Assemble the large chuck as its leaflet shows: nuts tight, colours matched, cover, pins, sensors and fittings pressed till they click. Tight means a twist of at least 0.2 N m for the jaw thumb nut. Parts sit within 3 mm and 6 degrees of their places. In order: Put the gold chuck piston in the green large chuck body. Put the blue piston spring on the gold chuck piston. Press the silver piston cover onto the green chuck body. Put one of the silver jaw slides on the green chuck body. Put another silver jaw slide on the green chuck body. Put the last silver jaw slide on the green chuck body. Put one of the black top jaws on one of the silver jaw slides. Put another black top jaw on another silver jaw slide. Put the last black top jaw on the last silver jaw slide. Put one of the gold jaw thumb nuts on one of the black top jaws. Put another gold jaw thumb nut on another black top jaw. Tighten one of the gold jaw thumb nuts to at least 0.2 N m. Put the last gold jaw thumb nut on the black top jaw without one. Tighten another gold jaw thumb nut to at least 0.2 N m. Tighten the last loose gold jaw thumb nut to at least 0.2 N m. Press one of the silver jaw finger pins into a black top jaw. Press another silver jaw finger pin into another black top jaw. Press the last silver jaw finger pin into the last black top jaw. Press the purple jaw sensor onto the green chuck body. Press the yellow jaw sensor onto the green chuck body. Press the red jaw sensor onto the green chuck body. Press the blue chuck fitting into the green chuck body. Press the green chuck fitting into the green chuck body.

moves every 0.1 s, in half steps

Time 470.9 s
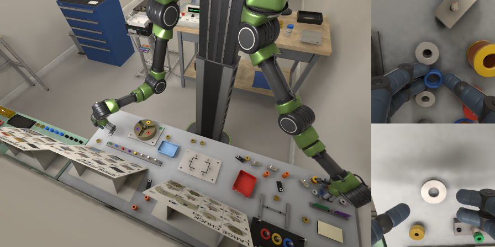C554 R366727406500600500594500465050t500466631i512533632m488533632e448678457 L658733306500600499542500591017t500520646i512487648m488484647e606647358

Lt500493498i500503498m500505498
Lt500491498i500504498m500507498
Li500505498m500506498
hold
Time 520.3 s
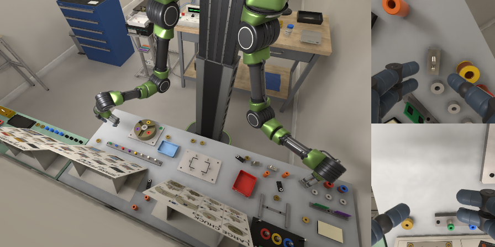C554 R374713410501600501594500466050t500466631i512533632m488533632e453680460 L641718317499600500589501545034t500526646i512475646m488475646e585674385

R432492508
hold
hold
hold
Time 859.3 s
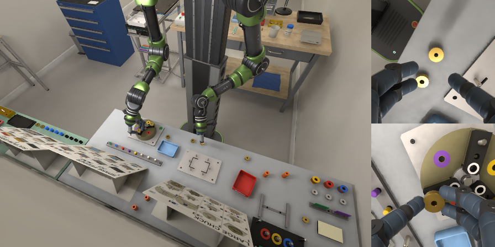C554 R421712395500600500563500578016t500482645i512516646m488516646e456648491 L512718383500600500507500400036t500527646i512474647m488474647e583639442

R499502502
R499502502
R501502503
R502502501
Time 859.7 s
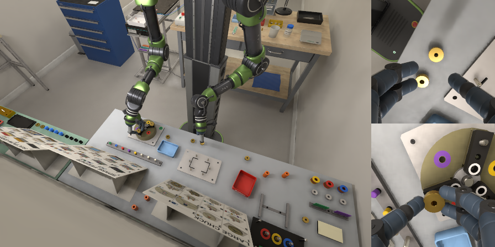C554 R421713395500600500563500578016t500482645i512516646m488516646e456648491 L512718383500600500507500400036t500527646i512474647m488474647e583639442

R502504501i500492497
hold
R499504502
hold
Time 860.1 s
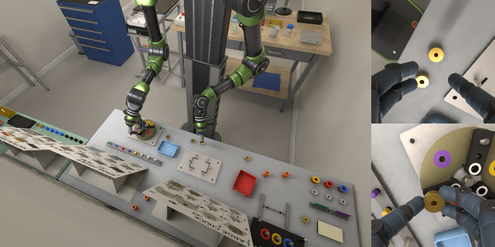C554 R421713395500600500563500578016t500482645i512516646m488516646e456648491 L512718383500600500507500400036t500527646i512474647m488474647e583639442

R499504502
hold
hold
R500502500
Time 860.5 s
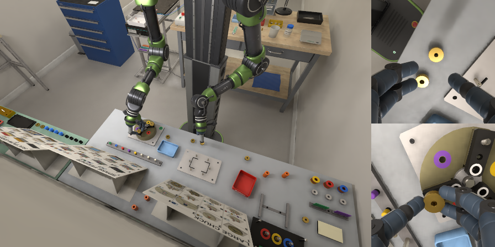C554 R421714395500600500563500578016t500482645i512515646m488516646e456648491 L512718383500600500507500400036t500527646i512474647m488474647e583639442

R499504502
hold
R499498502
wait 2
R500500500
hold
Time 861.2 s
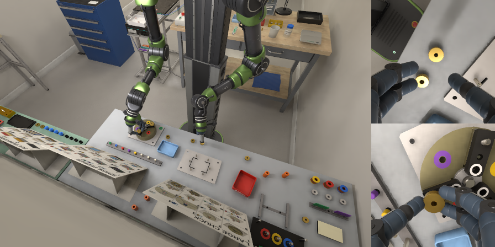C554 R421714395500600500563500578016t500482645i512515646m488516646e456648491 L512718383500600500507500400036t500527646i512474647m488474647e583639442

hold
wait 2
R499500502500502500500
R499500502500516500500
R499502502500530500500
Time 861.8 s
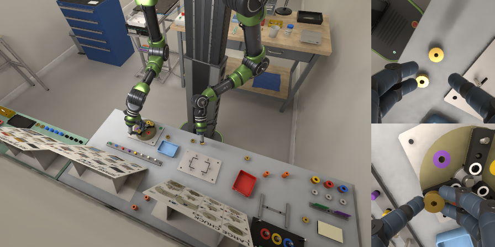C554 R421714395500600500566500575016t500482645i512515646m488516646e455648491 L512718383500600500507500400036t500527646i512474647m488474647e583639442

R500502500500542500500
R502500501500546500500
R502500501500548500500
R499500502500548500500
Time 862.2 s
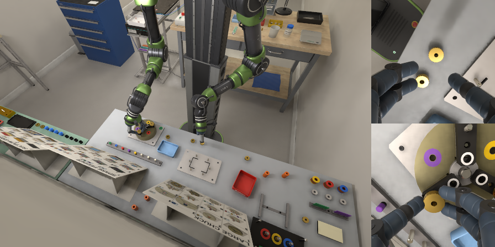C554 R421714395500600500583500556016t500482645i512515646m488516646e454648489 L512718383500600500507500400036t500527646i512474647m488474647e583639442

R499502502500548500500
R499500502500548500500
R499500502500548500500
R499502502500548500500
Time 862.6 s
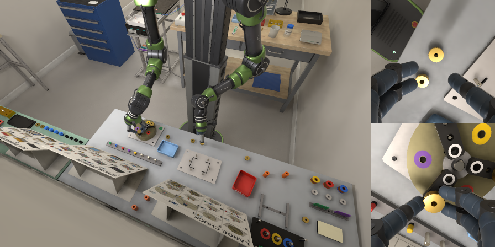C554 R421714395501600499595500531016t500482645i512515646m488516646e453648485 L512718383500600500507500400036t500527646i512474647m488474647e583639442

R499502502502548501500
R500500500502548501500
R500500500502548501500
R500500500500548500500
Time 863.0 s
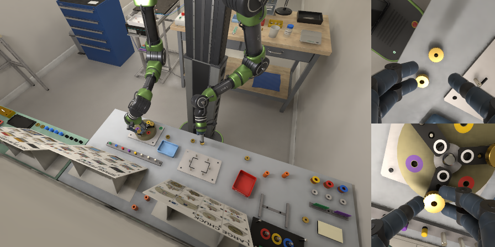C554 R421714395500600500600500503016t500482645i512515646m488516646e452649481 L512718383500600500507500400036t500527646i512474647m488474647e583639442

R499500502500548500500
R499502502500548500500
R500500500500548500500
R500500500500548500500
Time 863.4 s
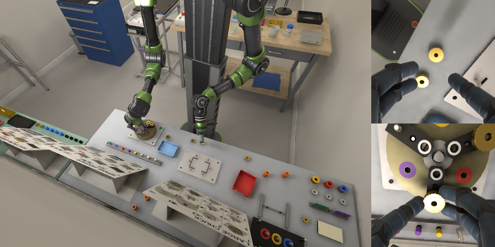C554 R421714395500600500597500476016t500482645i512515646m488516646e451649476 L512718383500600500507500400036t500527646i512474647m488474647e583639442

R500500500500548500500
R500500500500548500500
R500502500500548500500
R500500500500548500500
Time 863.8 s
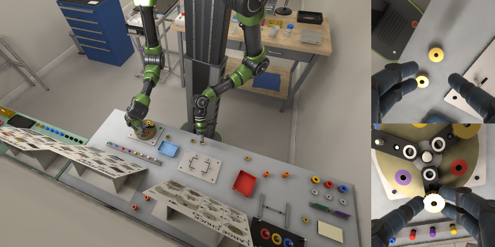C554 R421714395500600499587500450016t500482645i512515646m488516646e451648471 L512718383500600500507500400036t500527646i512474647m488474647e583639442

R500500500500548500500
R500500500501544498500
R500500500501532498500
hold
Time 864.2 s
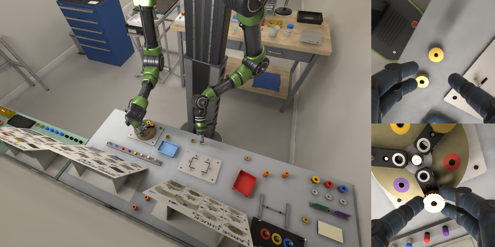C554 R421714395500600500573500432016t500482645i512515646m488516646e450648467 L512718383500600500507500400036t500527646i512474647m488474647e583639442

hold
hold
hold
L502502501t500499500i500501500m500501500
L502506501
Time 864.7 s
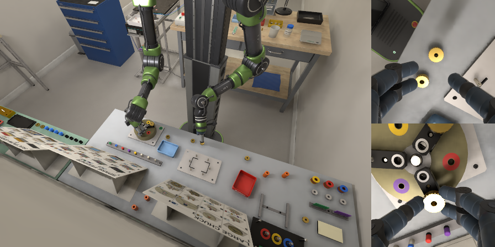C554 R421714395500600500572500431016t500482645i512515646m488516646e450648467 L512718383500600500507500400035t500527646i512475647m488474647e582639442

L503510499
L503512499
L504514500
L504514500
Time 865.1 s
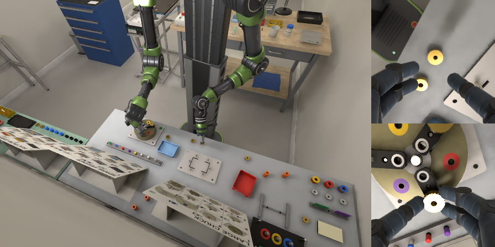C554 R421714395500600500572500431016t500482645i512515646m488516646e450648467 L512720383500600500507500400034t500526645i512475647m488475647e582639442

L504514500
L504514500
L504512500
L504512500
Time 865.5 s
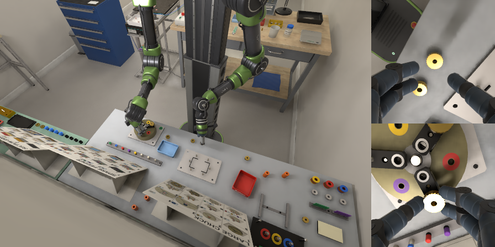C554 R421714395500600500572500431016t500482645i512515646m488516646e450648467 L513722383500600500507500400034t500526645i512475647m488475647e582639442

L504514500
L503514499
L503514499
L503512499
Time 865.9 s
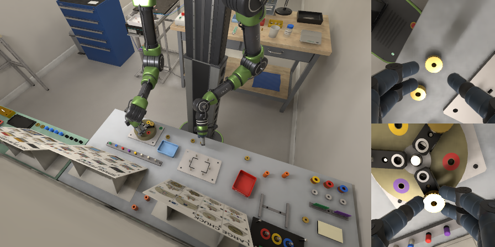C554 R421714395500600500572500431016t500482645i512515646m488516646e450648467 L514725382500600500507500400034t500526645i512475647m488475647e581639442

L504514500
L504514500
L504514500
L503512499
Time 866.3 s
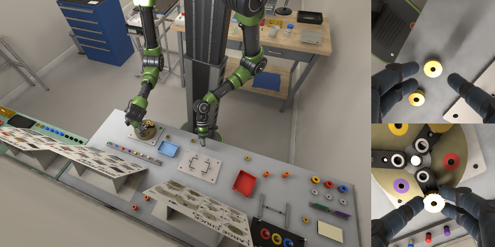C554 R421714395500600500572500431016t500482645i512515646m488516646e450648467 L514727382500600500507500400034t500526645i512475647m488475647e580640443

L503514499
L502514501
L502514501
L501514503
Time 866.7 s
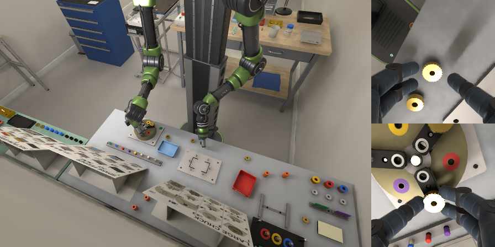C554 R421714395500600500572500431016t500482645i512515646m488516646e450648467 L514729382500600500507500400034t500526645i512475647m488475647e580640443

L501514503
L501514503
L500512500
L500510500
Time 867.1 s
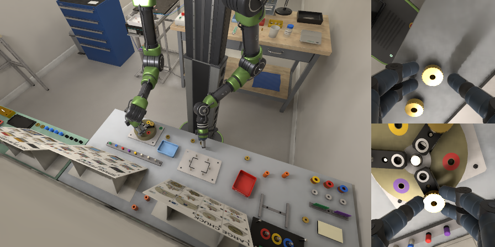C554 R421714395500600500572500431016t500482645i512515646m488516646e450648467 L515732382500600500507500400034t500526645i512475647m488475647e579640442

hold
L501504503
L499504502
L500504500
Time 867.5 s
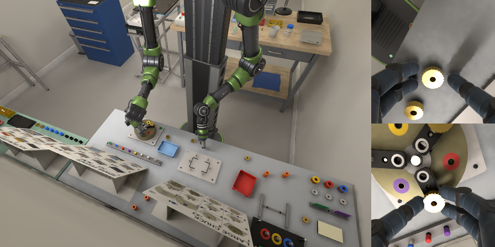C554 R421714395500600500572500431016t500482645i512515646m488516646e450648467 L515733382500600500507500400034t500526645i512475647m488475647e579640442

L500504500
hold
Rt500510497m500493498 L500500500
hold
hold
Lt500501500
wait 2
Lt500498500i500502500m500503500
Lm500502500
L501498503t500493498i500505499m500505499
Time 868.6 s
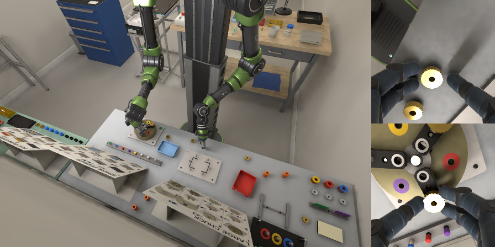C554 R421714395500600500572500431016t500482645i512515646m488516646e450648467 L514733382500600500507500400031t500525645i512476647m488476647e578641442

Lt500489497i500509498m500508498
Lt500490497m500508498
Lt500503502i500499501m500499501
Lt500504502i500499501m500498501
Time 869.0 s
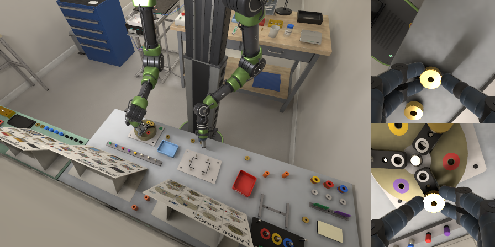C554 R421714395500600500572500431016t500482645i512515646m488516646e450648467 L515733382500600500507500400020t500518644i512481646m488482645e579641442

Lt500499500i500502500m500501500
L500500500t500492497i500507498m500506498
Lt500490497i500508498m500508498
Li500507498
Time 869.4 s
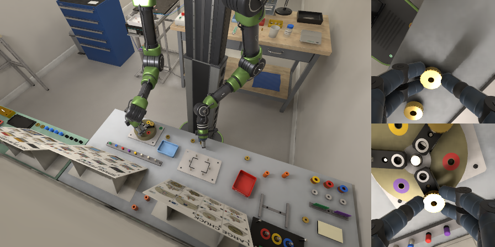C554 R421714395500600500572500431016t500482645i512515646m488516646e450648467 L515733382500600500507500400018t500517644i512482646m488483645e579641442

Li500507498
Lt500493498m500506498
Li500507498
Lt500492498m500507498
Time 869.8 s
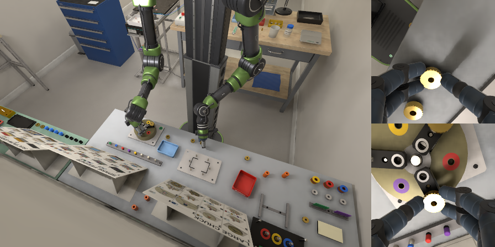C554 R421714395500600500572500431016t500482645i512515646m488516646e450648467 L515733382500600500507500400017t500517644i512483646m488483646e579641442

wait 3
Rt500506498i500496499m500496499
Rt500501500i500499500m500499500
Rt500499500i500501500m500501500
Rt500498500i500503500m500503500
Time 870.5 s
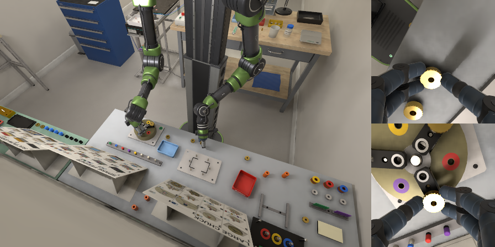C554 R421714395500600500572500431019t500481646i512516646m488516646e450648467 L515733382500600500507500400017t500517645i512483646m488483646e579641442

R499500502t500497500i500504500m500504500
Rt500494500i500507500m500507500
Rt500494500i500507500
R501498503t500496500i500505500
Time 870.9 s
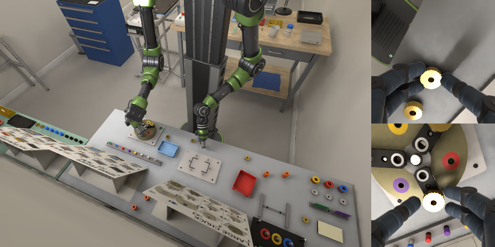C554 R421714395500600500572500431030t500475646i512522646m488522646e450648467 L515733382500600500507500400017t500517645i512483646m488483646e579641442

Rt500499500m500502500
hold
Rm500501500
hold
R501498503
R501492503
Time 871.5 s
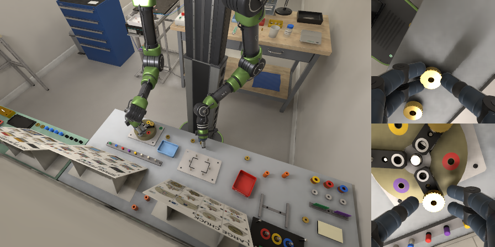C554 R421714395500600500572500431034t500474646i512525647m488525646e450648467 L515733382500600500507500400017t500517645i512483646m488483646e579641442

R501486503
R499478502
R499474502
R499470502
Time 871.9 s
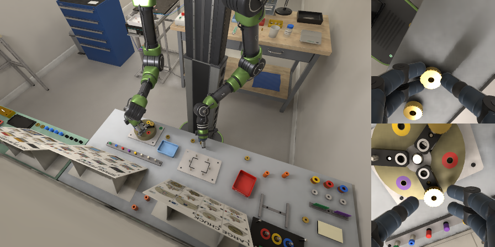C554 R421711395500600500572500431034t500474646i512525647m488525646e450648467 L515733382500600500507500400017t500517645i512483646m488483646e579641442

R500468500
R500468500
R502472501
R501482503
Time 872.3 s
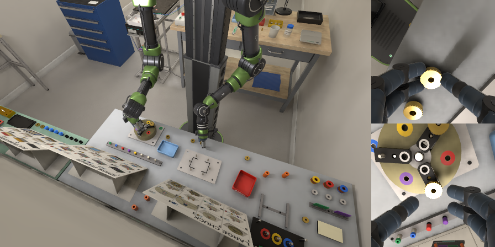C554 R421706395500600500572500431034t500474646i512525647m488525646e450648467 L515733382500600500507500400017t500517645i512483646m488483646e579641442

R501490503
hold
hold
R470498512486504507500 L499496502
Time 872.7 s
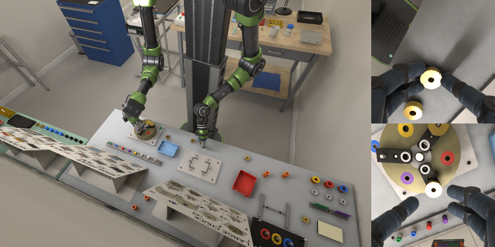C554 R421705395500600500572500431034t500474646i512525647m488525646e450648467 L515733382500600500507500400017t500517645i512483646m488483646e579641442

R439498522476508513500 L499492502
R406498539479512512500 L499488502
R390498549490514506500 L501484503
R384498558504516502500 L501472503
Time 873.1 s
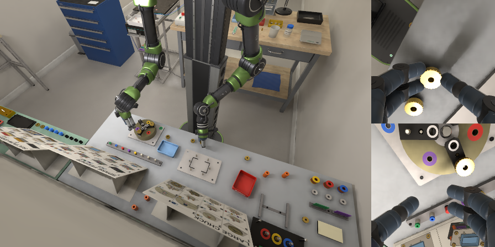C554 R405705400495599490567496426034t500474646i512525647m488525646e450649474 L514731382500600500507500400017t500517645i512483646m488483646e579640442

R384498562511516496500 L501460503
R387498566515516492500 L502450501
R390500572515516492500 L498448504
R397500582512516493500 L477452516500498500500
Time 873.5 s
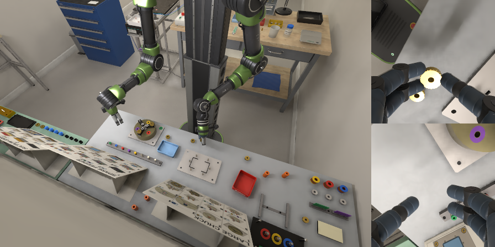C554 R387705411499600497560499420034t500474646i512525647m488525646e447648470 L514723382500600500508500400017t500517645i512483646m488483646e581639444

R402502589506514496500 L451456532500494500500
R408502596504514497500 L430462544500492500500
R412504600502514501500 L422462547500490500500
R419504605502516501500 L419464548500490500500
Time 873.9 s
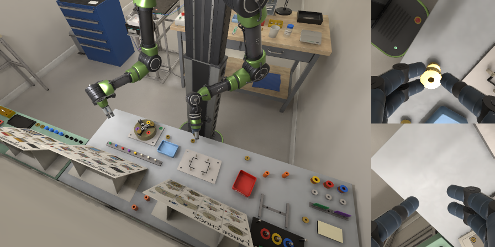C554 R371705427501600499553499415034t500474646i512525647m488525646e444648470 L503717388500600500512500401017t500517645i512483646m488483646e582641434

R423504610502516501500 L419464548502490501500
R430504615502514501500 L419466548502492501500
R437504618501514503500 L420468546502492501500
R445506624501514503500 L419470544500492500500
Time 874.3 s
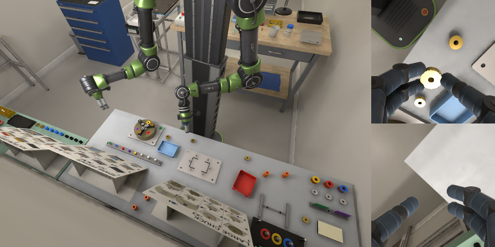C554 R359706445501600499546499411034t500474646i512525647m488525646e442648472 L490711396499600500517500401017t500517645i512483646m488483646e573645425

R452506628502516501500 L418470541500490500500
R461508628502516501500 L417472540500490500500
R467508626502514501500 L416474537502490501500
R474508625502514501500 L416478537502490501500
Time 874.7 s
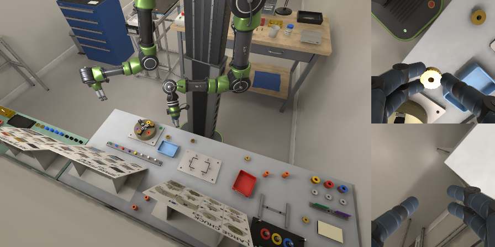C554 R352708466501600499538499408034t500474646i512525647m488525646e441648474 L475707402499600500523500403017t500517645i512483646m488483646e560648421

R480506621502512501500 L415480535502492501500
R490504595502510501500 L414484532500492500500
R497502563 L412488531500492500500
R501500531 L411494528502490501500
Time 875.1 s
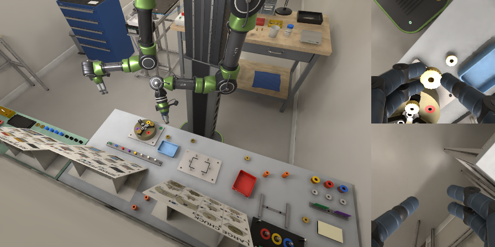C554 R350709481501600500533499406034t500474646i512525647m488525646e441648476 L461705407500600500527500404017t500517645i512483646m488483646e544649421

L409496528502490501500
L408500525502490501500
L407502522500490500500
L407504522500492500500
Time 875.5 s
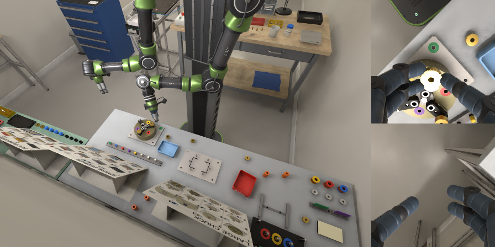C554 R350709482501600500533500406034t500474646i512525647m488525646e441648476 L445705411500600500533500406017t500517645i512483646m488483646e528647422

L407506522500492500500
L406508521500492500500
L406512520500490500500
L405522517501490503500
